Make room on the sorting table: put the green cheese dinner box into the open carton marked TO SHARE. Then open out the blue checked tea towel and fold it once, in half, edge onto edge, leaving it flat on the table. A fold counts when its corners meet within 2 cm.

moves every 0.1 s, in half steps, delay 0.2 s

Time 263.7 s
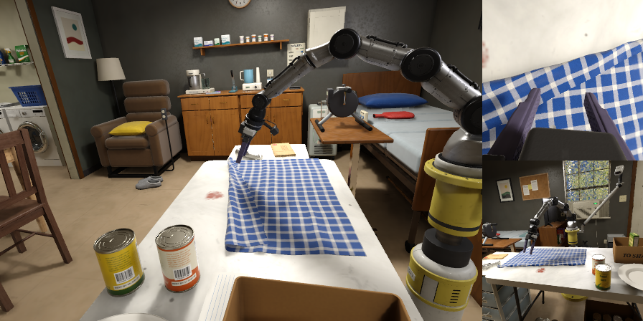C520 R494583480469592523535488593053e570488439

R513502390484512490500
R513506390487512489500
R513508390489512490500
R510510391491510490500
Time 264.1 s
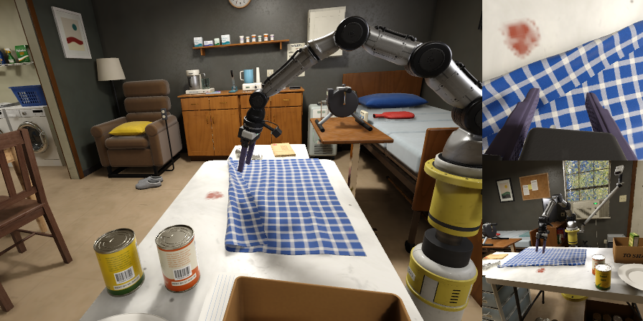C520 R497583456478596515543495590056e569484428

R510512391493510491503
R510514391492512493500
R510514391490512492500
R510516391491510490500
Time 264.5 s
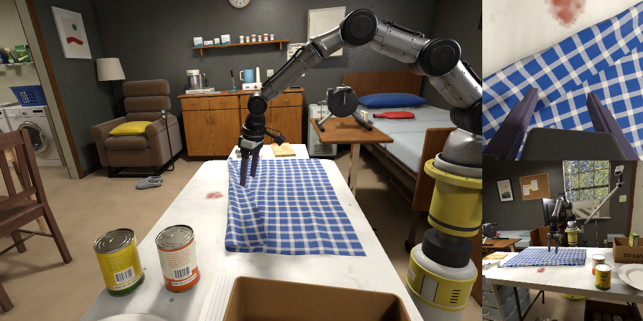C520 R499586432485598511551498586059e568483416

R510516391493510491500
R510516391492512493500
R510514391490512492500
R510514393491510490500
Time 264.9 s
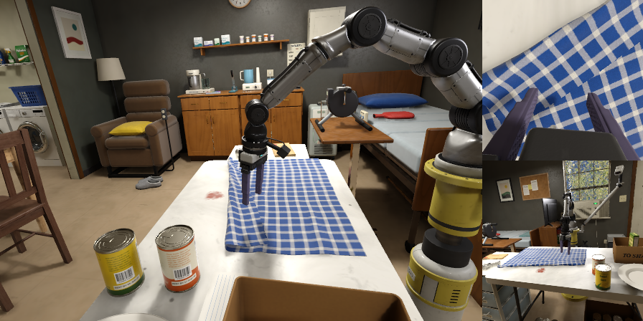C520 R502589408493600507558499581059e566485405

R509514399492510493500
R509512418494508493500
R506508443495506496500
R501504468
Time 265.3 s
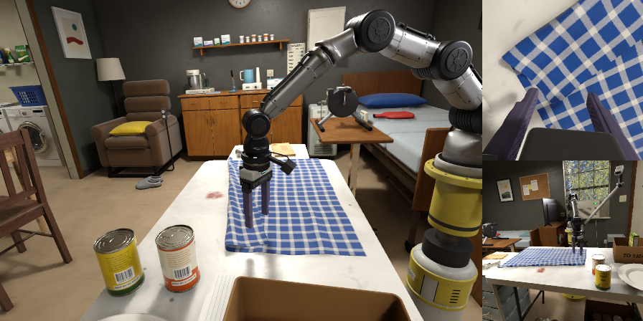C520 R504592387499600502564499577059e564488395

R500500489498500499500
R500500500
hold
hold
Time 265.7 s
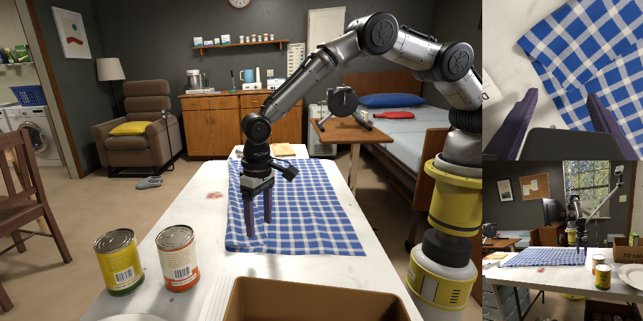C520 R504593383500600500565500576059e564489393

hold
R507520509500494500497
R513538516500488500500
R512546515500490500500
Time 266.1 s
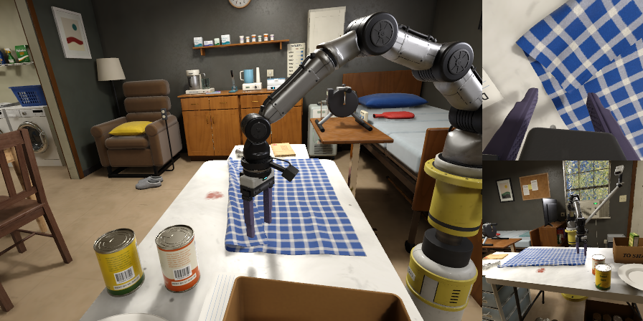C520 R505594384500600500563500577056e564489393

R505540508500494500500
R503532503
R500522500
R500512500
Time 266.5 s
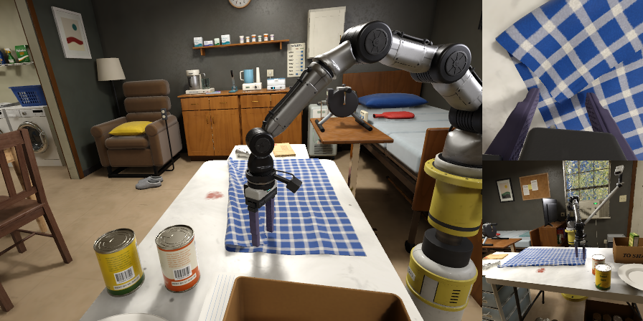C520 R506603386500600500559500581056e562493394

hold
hold
R500500500500500500490
R500500500500500500490
R500500500500500500490
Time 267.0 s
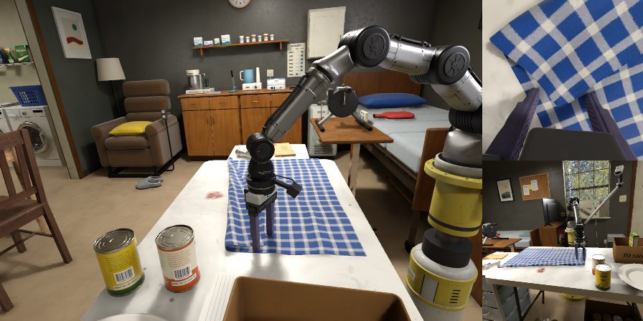C520 R506604386500600500559500581056e561494394

R500500500500500500490
hold
hold
R500500500500500500490
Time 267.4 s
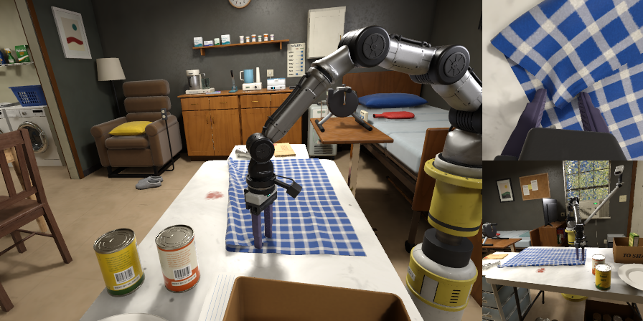C520 R506604386500600500559500581036e561494394

R500500500500500500490
R500500500500500500495
hold
hold
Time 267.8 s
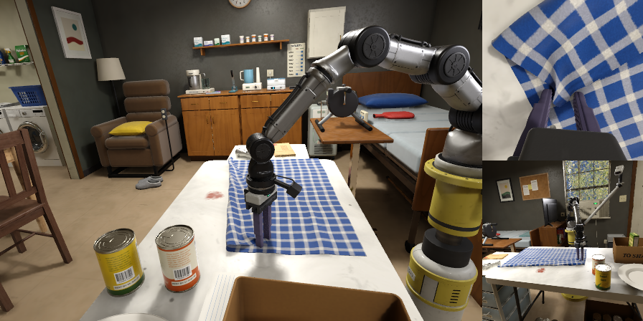C520 R506604386500600500559500581026e561494394

hold
R500498500500500500490
R500496500
R500494500500500500497
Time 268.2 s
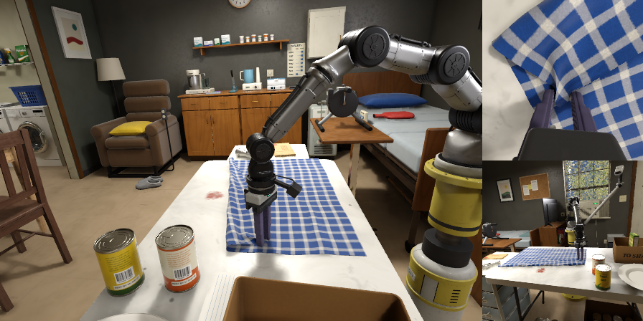C520 R506604386500600500559500581011e561494394

R500496500
R500498500
R500498500500500500495
hold
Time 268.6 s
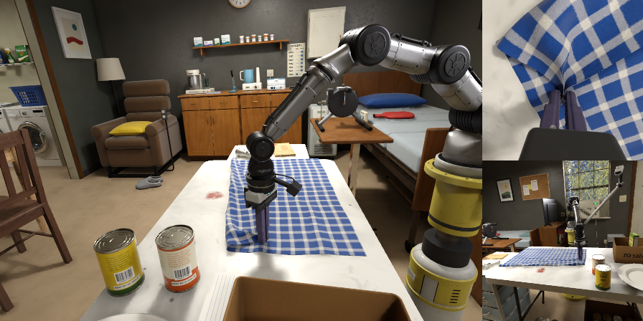C520 R506603386500600500559500581006e562494394

R500498500
R496484500
R493470502
R491464501
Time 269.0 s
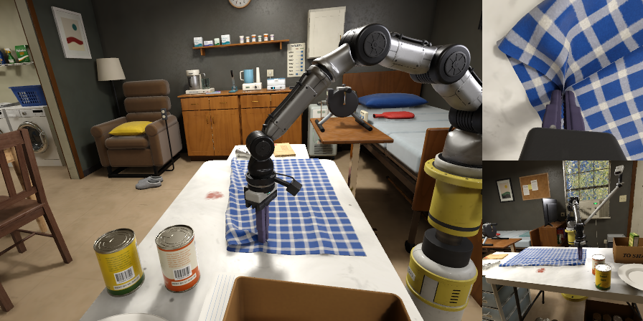C520 R506602386500600500559500581003e562493394

R491468501
R494480500
hold
R500500500
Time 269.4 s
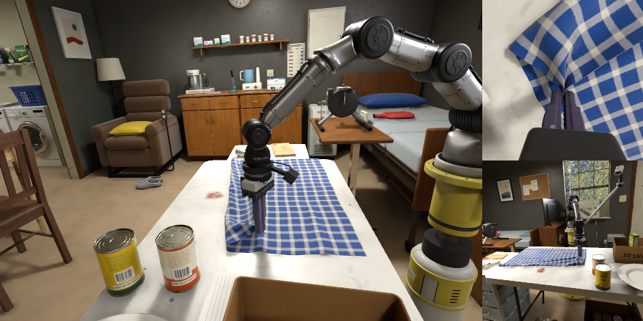C520 R504596386500600500559500581003e563490394

hold
R497496501
R489476500499498502500
R475454499499494504500
R448444498499490508500
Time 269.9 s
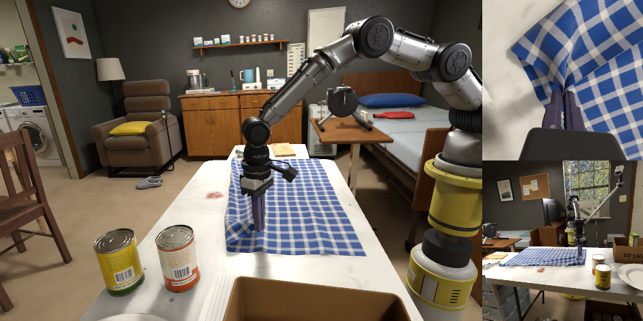C520 R503593386499600500559500581003e563490395

R422448497500486513500
R406464495501486520500
R398484494500486523500
R395506496501484526500
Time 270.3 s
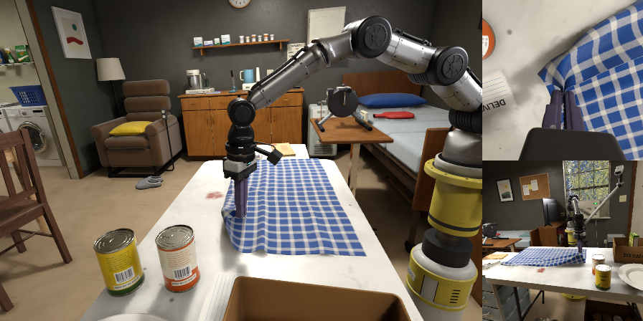C520 R488583385490600499551505586003e561492395

R396522498502484529500
R405538497502486530500
R419548496502488530500
R441550498502492524500
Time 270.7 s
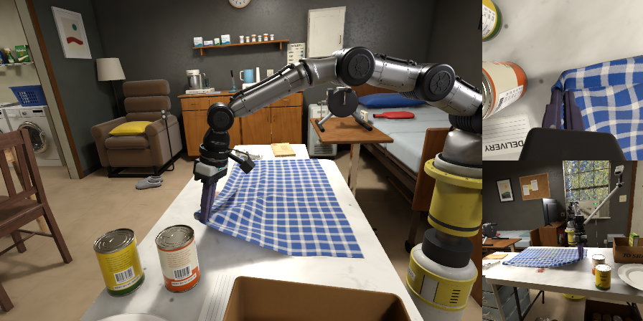C520 R466587385471596498539513591003e554507395

R463548497502494518500
R475544497501494513500
R484536498501496509500
R491522501500498504500
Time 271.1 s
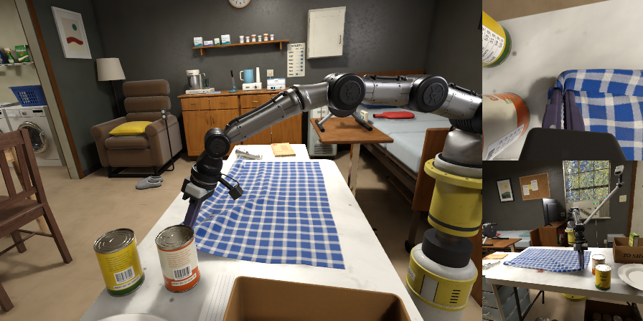C520 R457597384458591498532517593003e552517394

R497508501
hold
hold
hold
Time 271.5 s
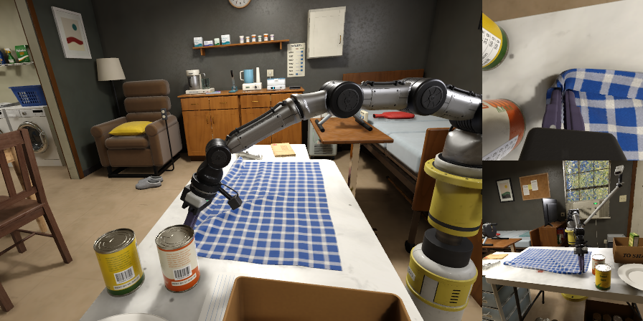C520 R456600384456590498531518593003e551519394

R507474498499500497500
R514446497498502493500
R523428496497504490500
R532426493498506489500
R542418490499508487500
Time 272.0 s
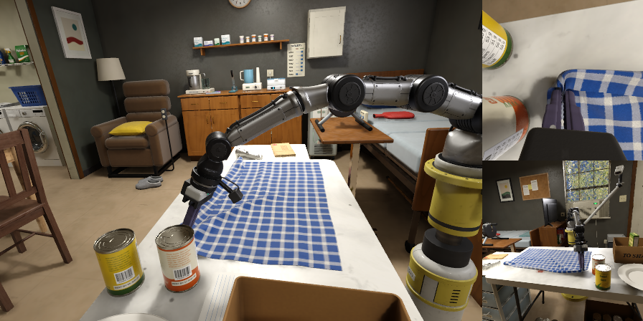C520 R458593384459591497533517593003e553512394

R553418490497510484500
R562422487497512484500
R573430486498512482500
R585442484499512480500
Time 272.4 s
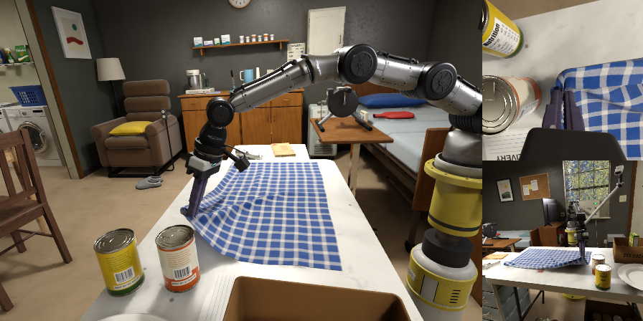C520 R468575382468595498540515590003e559496393

R592454483497514480500
R599470481498516478500
R602486482498516478500
R603504480499516478500
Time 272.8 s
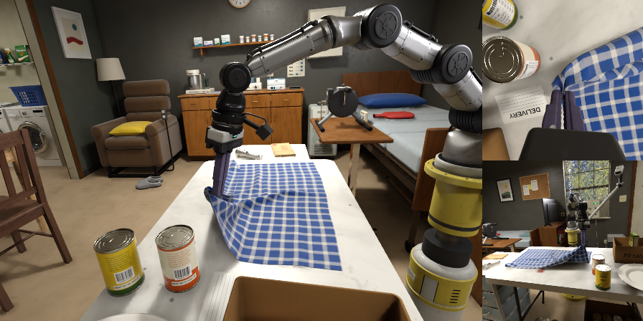C520 R486563378481598499551511585003e568481392

R601516482499516478500
R590528486500514483500e527468491
R580534487500512489500
R570540489500512494500
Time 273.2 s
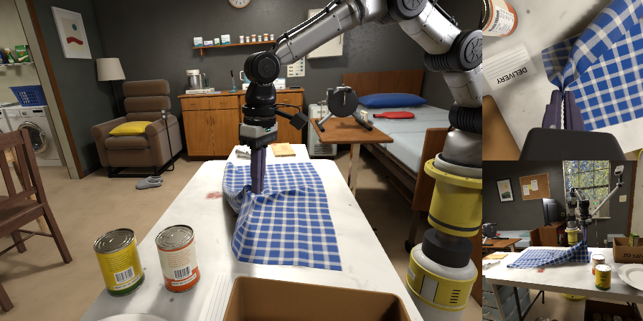C520 R508565374496600500562502579003e576472390

R561542490501510498500
R550538491500508500500
R538528495500506500500
R520516497500504500500
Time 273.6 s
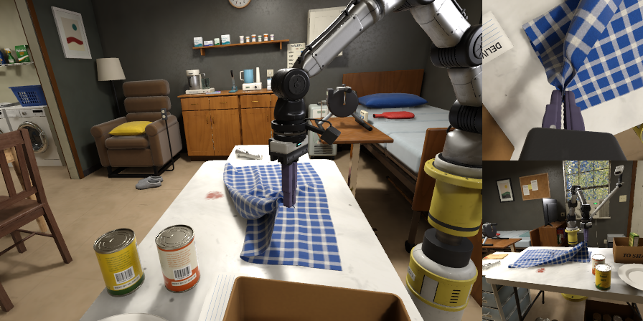C520 R523573372500600500568500573003e581469388

hold
hold
R500500500
hold
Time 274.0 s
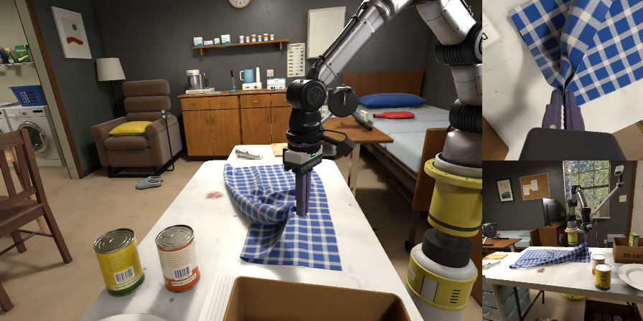C520 R527576371500600500570500572003e582468388

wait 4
R513518517500492500500
R527536538500480500500
R537548550500474500500
R538552552500472500500
R534552547501472498500
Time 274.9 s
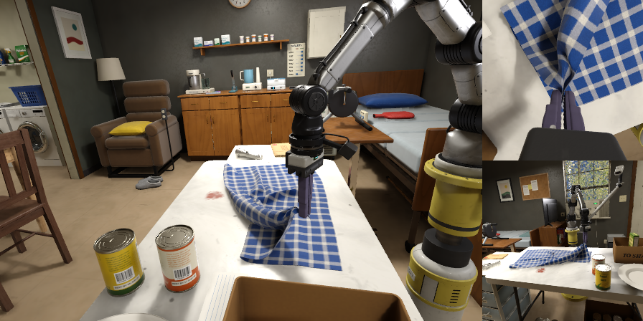C520 R531581377500600500562500578003e582468391

R529550538501476498500
R524548532500480500500
R519546528500480500500
R516542525500482500500
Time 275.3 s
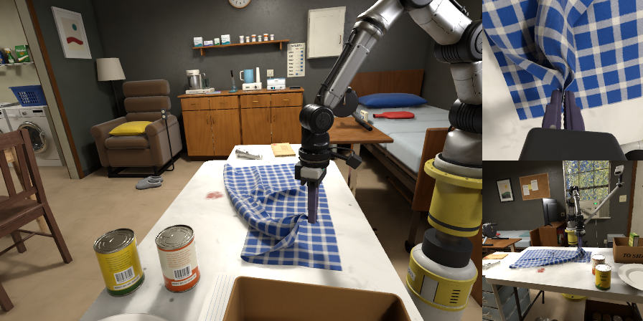C520 R538593386500600500546500589003e579471395

R514538520502486501500
R509522512502492501500
R503506503500496500500
hold
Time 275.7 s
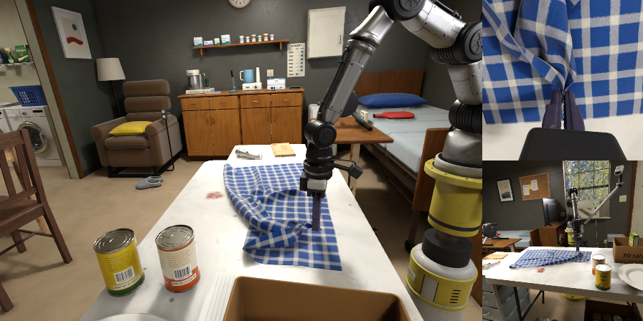C520 R541601391500600500536500593003e576475396

hold
R500500500
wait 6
R500500500500500500525
hold
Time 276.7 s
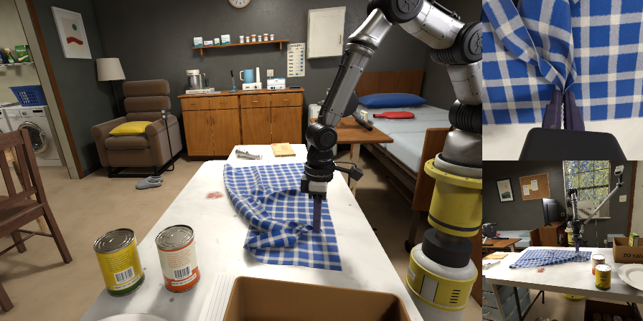C520 R541602391500600500535500594003e576475396

hold
hold
R500490500500500500510
R499464502
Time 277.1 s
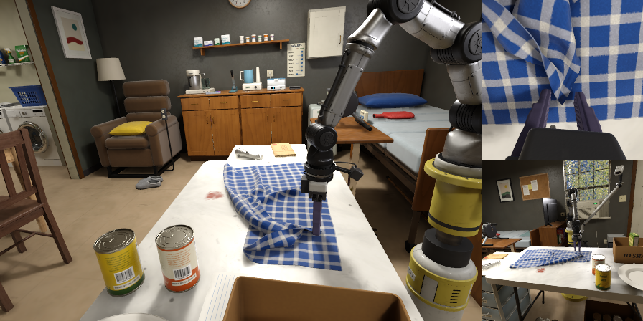C520 R541602391500600500535500594028e576475396

R494444511502502501507
R485440531504508501500
R474448554506514502500
R463464576507520505500
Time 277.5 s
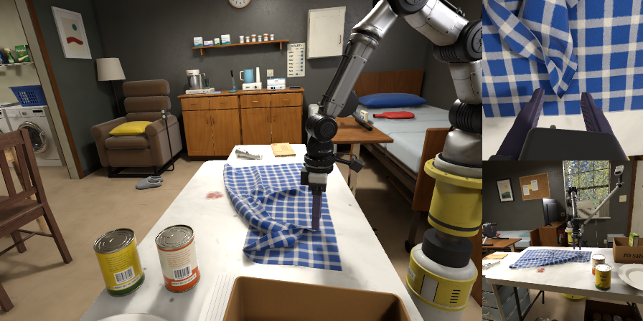C520 R540593393500600501536499593045e581469399

R458478591509524505500
R454484596511524506500
R454486596511524504503
R451488597511526504500
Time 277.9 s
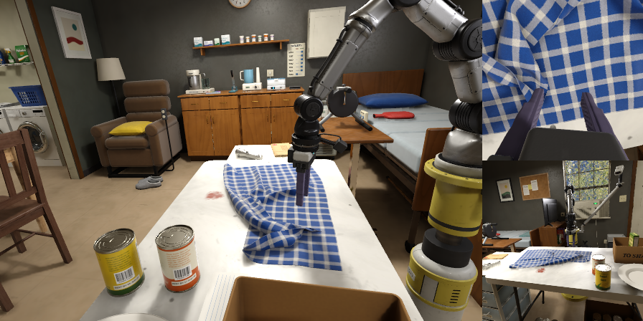C520 R532586410497600506550496586045e581468407

R451492597511526506500
R450496595510524508500
R448500594512522509500
R448504594512522509500
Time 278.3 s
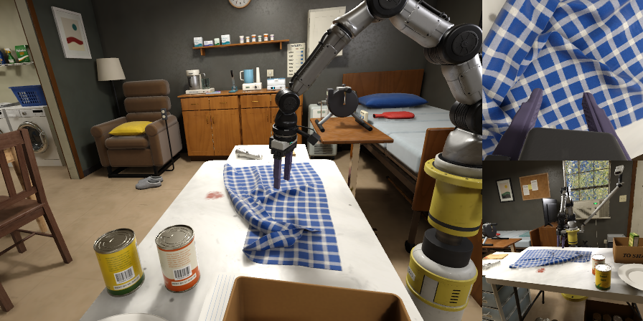C520 R522584431495599515566492575048e577472416

R448508594511522510503
R447510593510522512500
R447514593510522512500
R447518591511522510500
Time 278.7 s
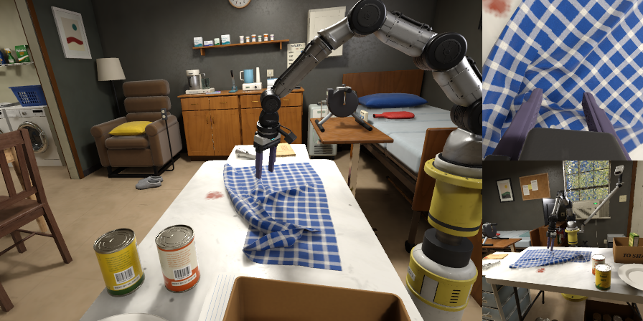C520 R510585452492597523578492562051e571481424

R445518591511522510503
R447518591510522512500
R447518591510522512500
R449516588510522512500
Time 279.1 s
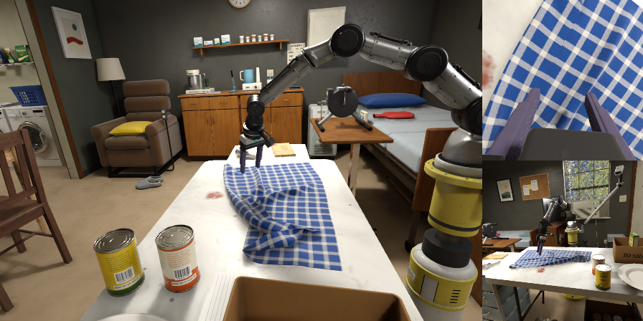C520 R498588472489594532588494547054e564494433

R454514579509518510500
R465512562508514507500
R477508540504510506503
R487502519503504503500
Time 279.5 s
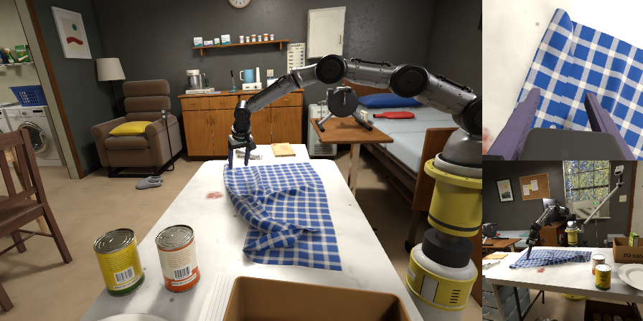C520 R488592490487591540594499533054e559511440

R496500505
R498500499
hold
hold
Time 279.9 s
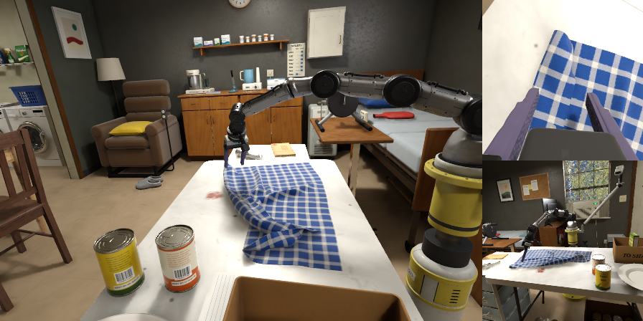C520 R486593494487590542595500530057e558514441

hold
R502516511500496500484
R504532523500490500477
R504538523500490500500
R502530518500492500500
R501528509
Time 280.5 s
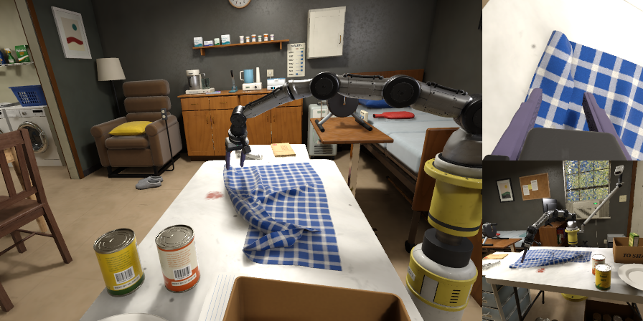C520 R486597497485590541594500535035e559517443

R501524503
R498518499
R500512500
R500506500
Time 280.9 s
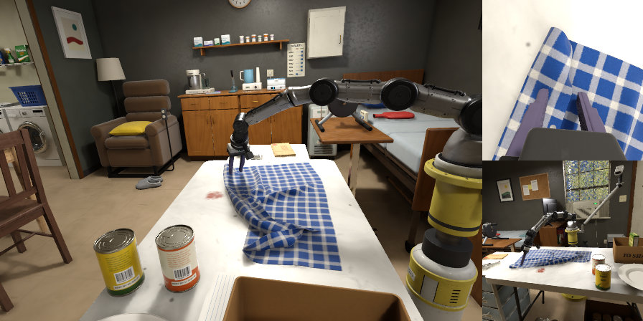C520 R487603498484590541593500537034e558521444

R500502500
hold
hold
R500502500499500502500
R498502499499500504494
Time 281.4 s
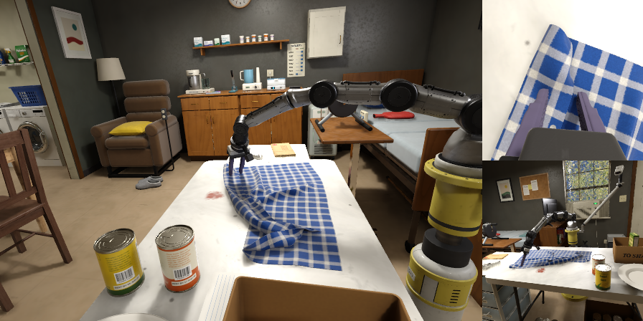C520 R486604498484590541593500537034e558521444

R496502499
R492502497500500500491
R491502495
R491500495500500500492
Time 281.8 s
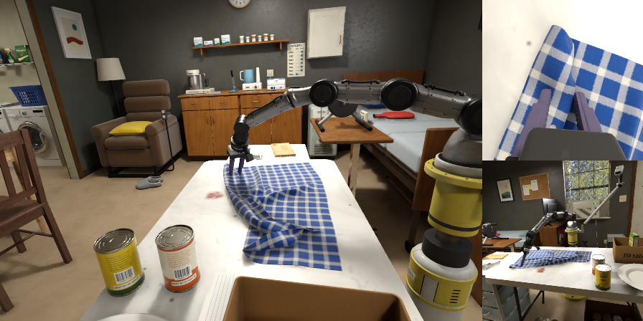C520 R485604498482590540593502537020e558522444

R492500497
R494498498500500500496
R494496498
R496496499
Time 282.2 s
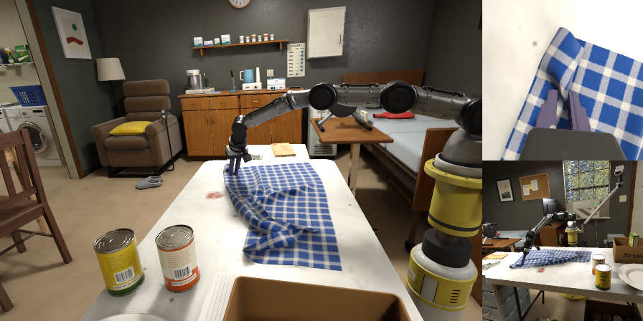C520 R484603497483590540593501537006e558523444

R497496501
hold
R500498500500500500495
hold
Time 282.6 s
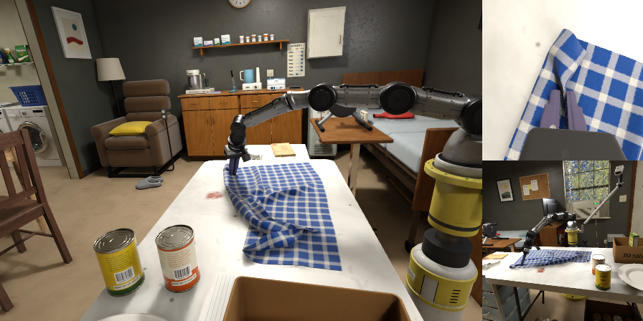C520 R483603497482590540593501537006e558524443

hold
hold
R504490500
R513472500501500498500
R517460500
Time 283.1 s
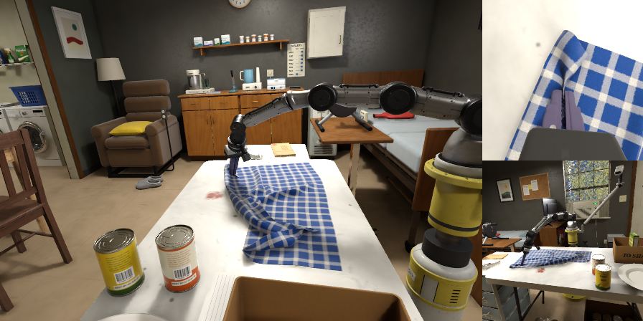C520 R484602497482590540593501537002e558522443

R517460500
R513470499501500498500
hold
hold
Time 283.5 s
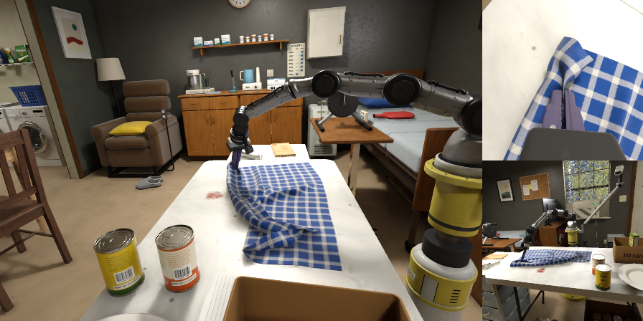C520 R487594497483590541593500537002e560513443

R500500500
hold
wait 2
R511502523497504501500
R522504544496506500500
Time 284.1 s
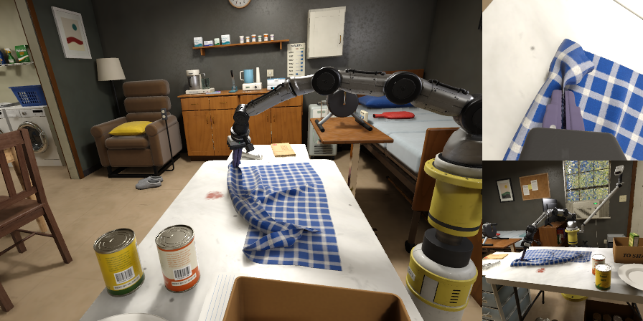C520 R487594497484590541593500537002e560512443

R531504556495506502500
R534502557495508502500
R541498556490512503500
R549494552488512504500
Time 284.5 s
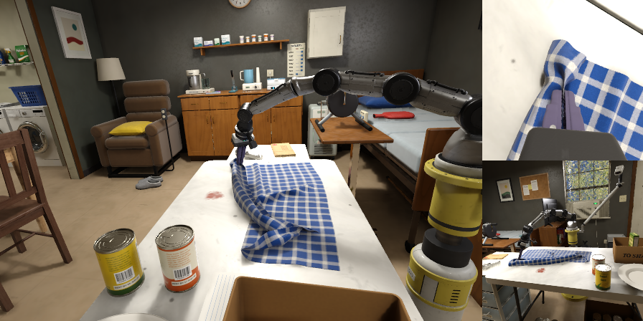C520 R493594508485591538595502532002e563514450

R557486542487514506500
R563478532486514503500
R572466520483514500500
R582454509480516497500
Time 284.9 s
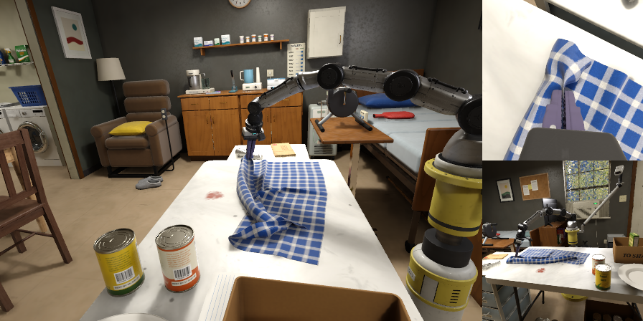C520 R505592517485594531597508522002e570508458

R590452499478516496500
R592458493478516496500
R590470488479516492500
R587482485480514491500
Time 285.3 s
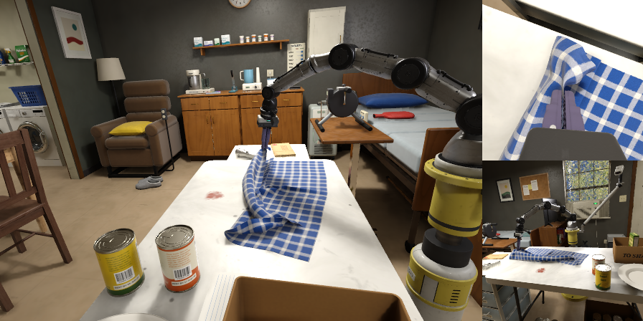C520 R524582518489598517599509509002e581494461

R585494482483512489500
R583498484484510490500
R569502485486508493500
R552502487489506494500
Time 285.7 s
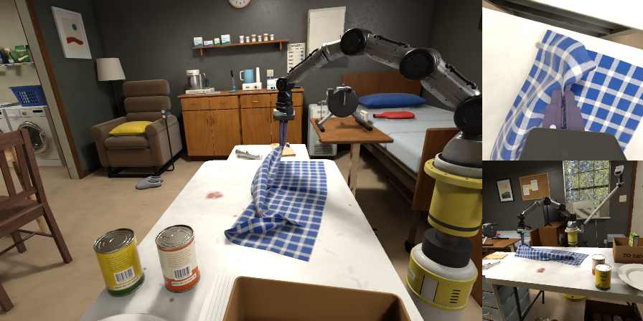C520 R543580514497600505600503499002e589486463

R526502493495504496500
R509500499
hold
hold
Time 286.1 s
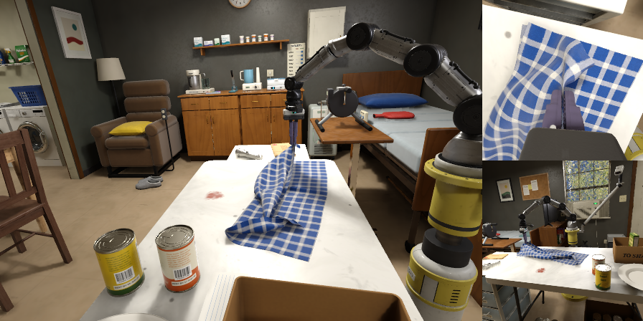C520 R550580513500600500600500496002e592484463

hold
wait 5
R524508494500504504500
R547518488502506507500
R561524486501508509500
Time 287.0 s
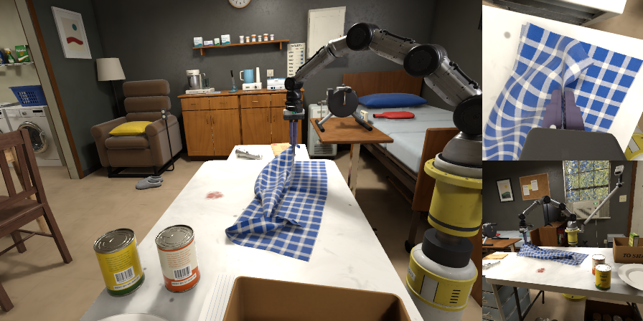C520 R550580513500600500600500496002e593483463

R565526486501508509500
R563528485501508509500
R556530487502508511500e535478504
R549532488501508513500
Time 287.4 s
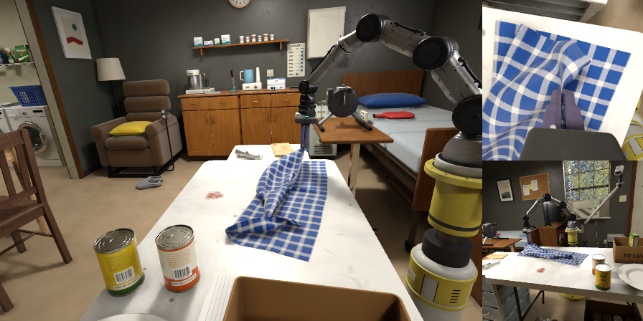C520 R563586509493600501599507490002e602477462

R545532489501508513500
R540528491502508511500
R532526493503506510500
R518514496
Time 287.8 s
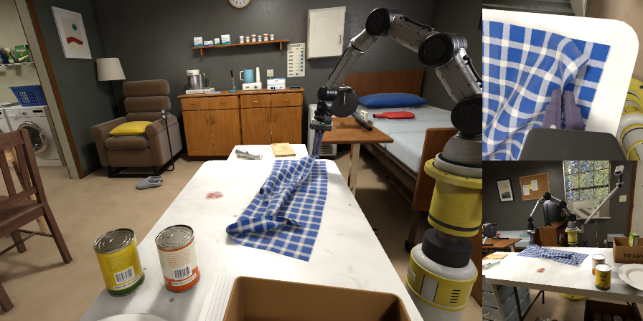C520 R574592507483599503597517484002e609475464

R507504498
hold
hold
hold
